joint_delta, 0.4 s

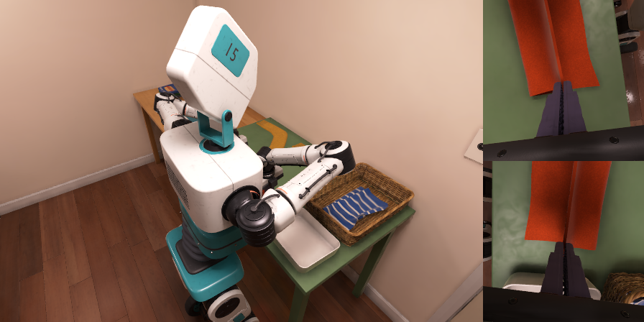R joints 101 -4 -114 108 -98 66 21, 334 65 84, 18 2 -98, 98 5 18, 3. L joints 72 88 -90 129 -94 65 -51, 321 310 83, 6 -23 -97, -100 0 -6, 3. Torso joints 397. Base. Camera -200 -594 944, 40 68 -61, 85 -52 -2

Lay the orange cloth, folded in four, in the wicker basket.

R444440437532397492632497 L412538433530402372502497 B500500500
